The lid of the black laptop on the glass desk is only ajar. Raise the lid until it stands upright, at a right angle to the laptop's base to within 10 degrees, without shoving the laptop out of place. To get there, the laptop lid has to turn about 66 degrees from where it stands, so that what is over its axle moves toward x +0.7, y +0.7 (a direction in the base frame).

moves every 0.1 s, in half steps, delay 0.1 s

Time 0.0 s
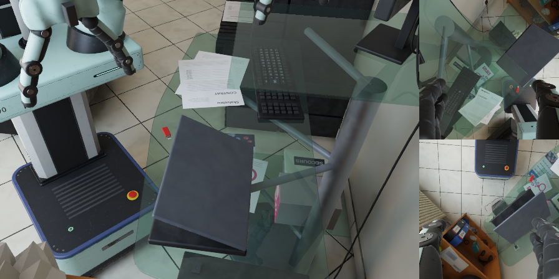C544 R444601390500600500579500561152t500408677i515590678m485590678e360519417 L546592450500600500421500439152t500592677i515409678m485409678e482526511

hold
R503506501501502497500t500504500i500497500m500497500
R506518504502506493500t500507500i500493500m500493500
R509534507503512486500t500510500i500490500m500490500
R515550511506518481500t500510500i500490500m500490500
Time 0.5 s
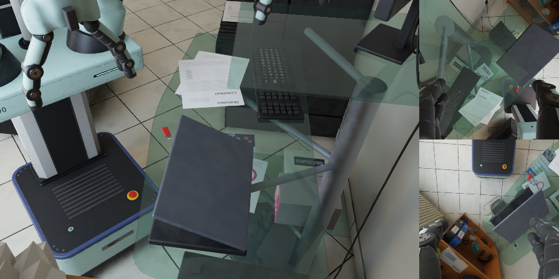C544 R445605391505600501581495558144t500416677i515583679m485583679e358518416 L546592450500600500421500439152t500592677i515409678m485409678e482526511

R518560514508520476500t500509500i500490500m500490500
R521562516507522474500t500507499i500490499m500490499
R521562516507522474500t500506499i500490499m500490499
R519562516506522472500t500506500i500490500m500490500
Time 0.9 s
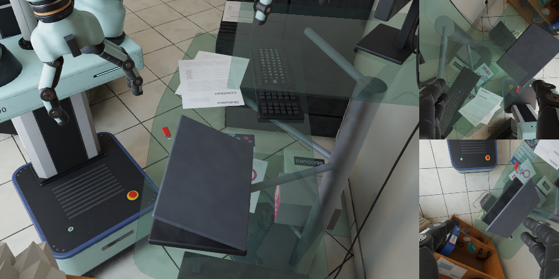C544 R450618394522597504587478544120t500426677i515569678m485569678e355518415 L546592450500600500421500439152t500592677i515409678m485409678e482526511

R520564514506522472500t500507500i500490500m500490500
R520564514507522474500t500508500i500489500m500489500
R520564514507522474500t500508500i500495500m500495500
R522564513506522472500t500508500i500496500m500496500
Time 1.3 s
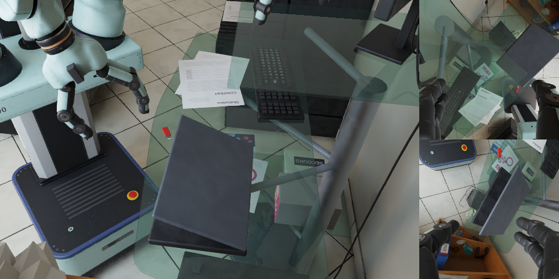C544 R455632397541591504587460528100t500435677i515558678m485558678e355519413 L546592450500600500421500439152t500592677i515409678m485409678e482526511

R523564515506522472500t500502500i500499500m500499500
R523564515507522474500t500503500i500493500m500493500
R525564514507522474500t500499500i500499500m500499500
R526564512507522474500t500503500
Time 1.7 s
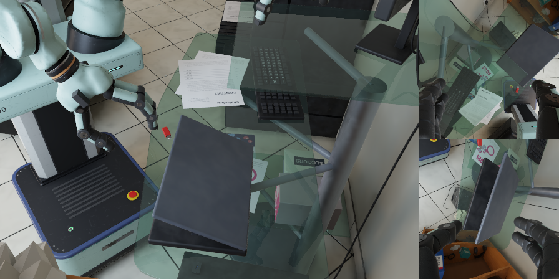C544 R461645400557582500581443512092t500439677i515554678m485554678e360523408 L546592450500600500421500439152t500592677i515409678m485409678e482526511

R526564512507522474500t500504500i500499500m500499500
R528564513505522474500i500501500m500501500
R528558511505520474500
R526550507504518477500
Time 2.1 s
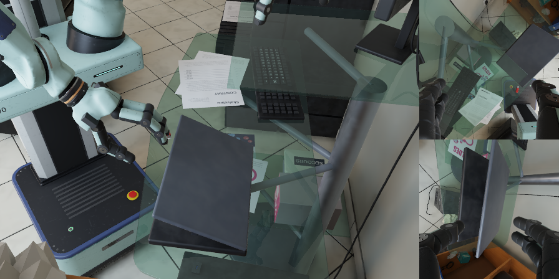C544 R467658402570571494571429497089t500443677i515555678m485555678e372533400 L546592450500600500421500439152t500592677i515409678m485409678e482526511

R523540504502512484500
R520532503
R515520501
hold
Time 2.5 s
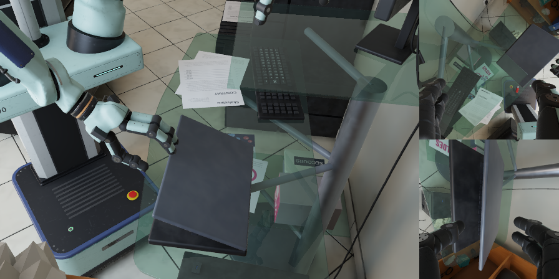C544 R472664403575566491565425492090t500443677i515555678m485555678e380540395 L547592450500600500421500439152t500592677i515409678m485409678e482526511

hold
hold
R503502501
R515508499
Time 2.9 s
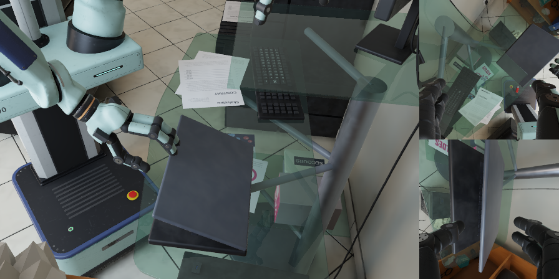C544 R472664403575566491565425492090t500443677i515555678m485555678e380540395 L546592450500600500421500439152t500592677i515409678m485409678e482526511

R526516496
R538522494
R548522492
R549514494
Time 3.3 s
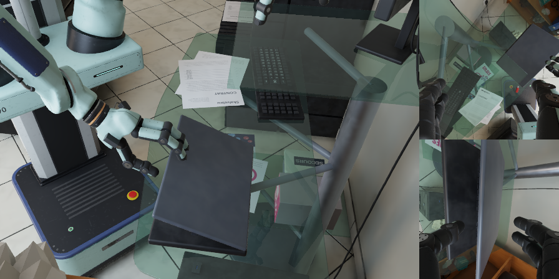C544 R480669402575566491565425492090t500443677i515555678m485555678e387545395 L546592450500600500421500439152t500592677i515409678m485409678e482526511

R545502496
R535486497
R526472496501500502500
R525458497501500504500
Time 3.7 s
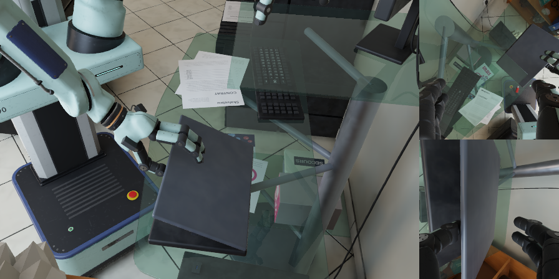C544 R487667401574566491566425492091t500441677i515555678m485555678e390545398 L546592450500600500421500439152t500592677i515409678m485409678e482526511

R528450496500500506500
R536442495501500508500t500503500
R543440494499500509500t500504500
R549438494499500509500
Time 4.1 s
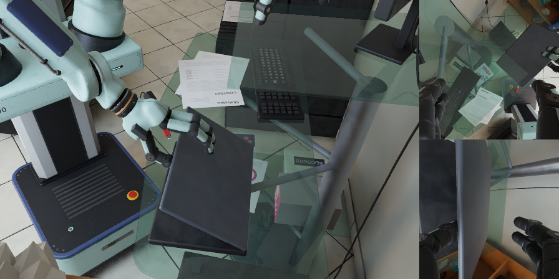C544 R494656400571570492570429491093t500440676i515555678m485555678e389538406 L546592450500600500421500439152t500592677i515409678m485409678e482526511

R553442493500500511500t500505500
R557446493502500510500t500506500
R559448492502500510500
R562454494502500510500t500507500
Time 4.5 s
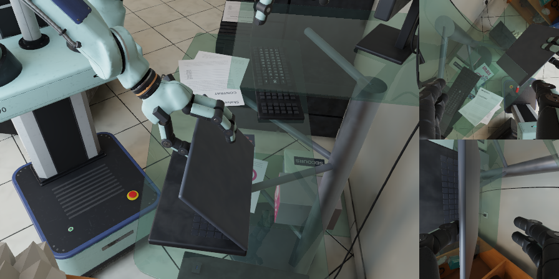C544 R506646399565576493575435491092t500440676i515555678m485555678e394535416 L546592450500600500421500439152t500592677i515409678m485409678e482526511

R564458495499500509500t500507500
R566464494499500509500t500507500
R567468491499500509500t500507500
R569474491501500508500
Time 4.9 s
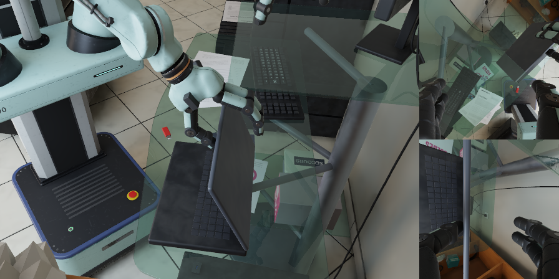C544 R519638397559580493580440491090t500443677i515555678m485555678e403539424 L546592450500600500421500439152t500592677i515409678m485409678e482526511

R571480490501502508500
R567486490501502508500
R561490492500500506500
R547494495500500504500
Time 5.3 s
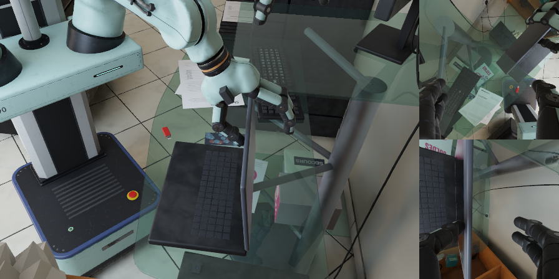C544 R533635395554584494584446490089t500444677i515555678m485555678e415551427 L546592450500600500421500439152t500592677i515409678m485409678e482526511

R533496496t500504500
R518496497
Rt500503500
R500500500500500500500
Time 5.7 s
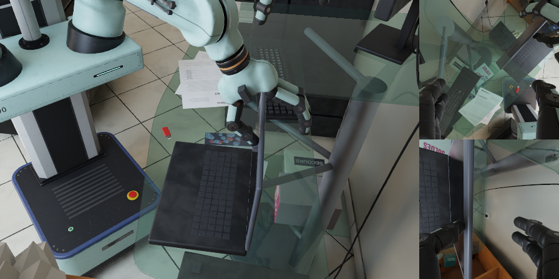C544 R537635395553585494584447490088t500445677i515555678m485555678e419556428 L546592450500600500421500439152t500592677i515409678m485409678e482526511

hold
Rt500502500
R500498500t500501500i500501500m500501500
R496486500t500496500i500504500m500504500
R490468502t500491500i500508500m500508500
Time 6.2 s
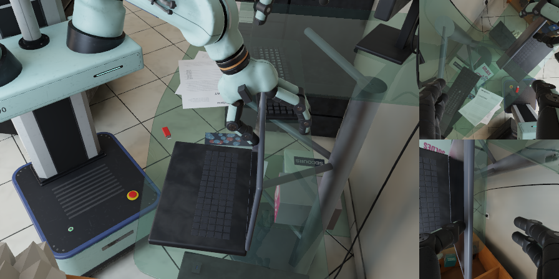C544 R537634395553585494584447490090t500444677i515556678m485556678e418556428 L547592450500600500421500439152t500592677i515409678m485409678e482526511

R480446503t500487500i500510500m500510500
R471428502t500487500i500511500m500511500e471454513
R465420503t500488500i500511500m500511500
R462422506t500488500i500511500m500511500
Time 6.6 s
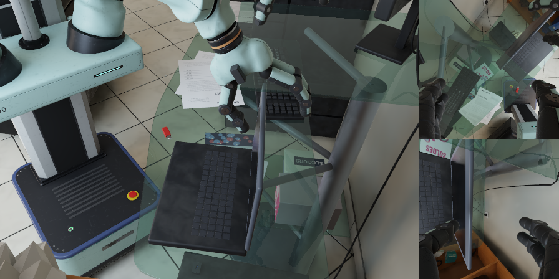C544 R532620395553585493584447490118t500429677i515569678m485569678e412546430 L546592450500600500421500439152t500592677i515409678m485409678e482526511

R464432505t500489500i500511500m500511500
R467444504t500490500i500511500m500511500
R475460503t500489500i500511500m500511500
R484474502i500510500m500510500
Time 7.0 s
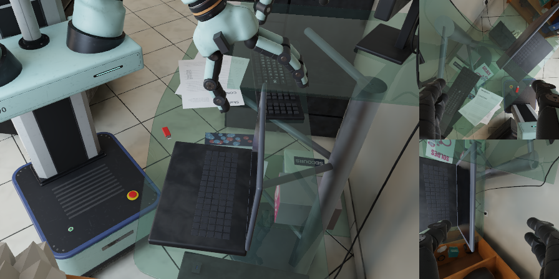C544 R525608397553585493584447490147t500414677i515584678m485584678e405538431 L546592450500600500421500439152t500592677i515409678m485409678e482526511

R492488501t500496501
R497496499t500497500
hold
hold
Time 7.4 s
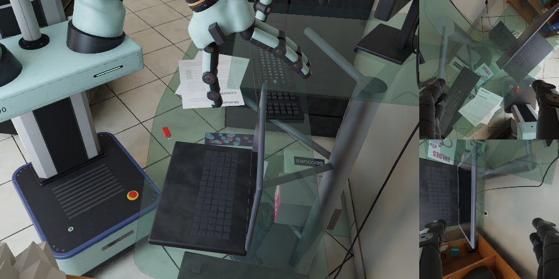C544 R524606397553585494584447490152t500408677i515591678m485591678e404537431 L546592450500600500421500439152t500592677i515409678m485409678e482526511

hold
hold
hold
hold
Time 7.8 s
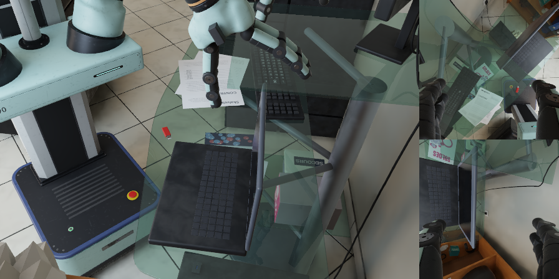C544 R524606396553585494584447490152t500408677i515591678m485591678e404537431 L546592450500600500421500439152t500592677i515409678m485409678e482526511

hold
hold
hold
hold
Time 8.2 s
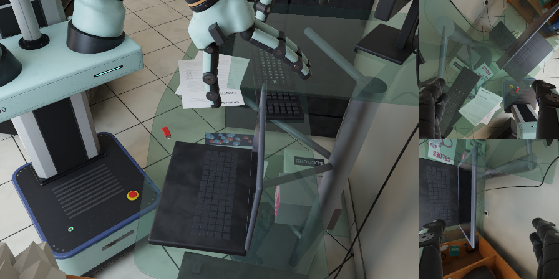C544 R524606396553585494584447490152t500408677i515591678m485591678e404537431 L546592450500600500421500439152t500592677i515409678m485409678e482526511

done
